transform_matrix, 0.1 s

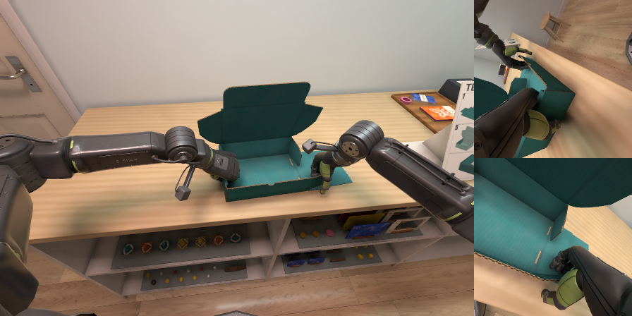R 527 -151 874, -27 -5 -96, 94 19 -28, 43, tips 15 17 124, 21 74 125, 4 77 125, -13 78 122, -27 80 110. L 485 137 876, 38 19 -91, -15 98 14, 3, tips 16 -39 124, 21 -59 126, 4 -56 124, -12 -52 120, -27 -54 109. Base. Head 12 46. Camera 101 17 1383, 68 14 -72, 20 -98 0
right matrix: -0.196 0.942 -0.273 0.527 0.981 0.189 -0.053 -0.151 0.002 -0.278 -0.960 0.874; gripper: 0.043; thumb: 0.015 0.017 0.124; index: 0.021 0.074 0.125; middle: 0.004 0.077 0.125; ring: -0.013 0.078 0.122; little: -0.027 0.080 0.110
left matrix: -0.913 -0.148 0.380 0.485 -0.082 0.979 0.186 0.137 -0.400 0.139 -0.906 0.876; gripper: 0.003; thumb: 0.016 -0.039 0.124; index: 0.021 -0.059 0.126; middle: 0.004 -0.056 0.124; ring: -0.012 -0.052 0.120; little: -0.027 -0.054 0.109
base: 0.000 0.000 0.000
head: 0.201 0.801

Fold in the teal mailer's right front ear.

right matrix: -0.213 0.940 -0.265 0.528 0.977 0.205 -0.056 -0.151 0.001 -0.271 -0.963 0.874; gripper: 0.055; thumb: 0.015 0.013 0.124; index: 0.021 0.086 0.125; middle: 0.004 0.082 0.126; ring: -0.013 0.081 0.122; little: -0.027 0.083 0.110
left matrix: -0.914 -0.146 0.378 0.485 -0.079 0.979 0.186 0.137 -0.397 0.140 -0.907 0.876; gripper: 0.000; thumb: 0.013 -0.067 0.110; index: 0.020 -0.040 0.118; middle: 0.004 -0.050 0.122; ring: -0.012 -0.051 0.120; little: -0.027 -0.053 0.109
head: 0.200 0.800
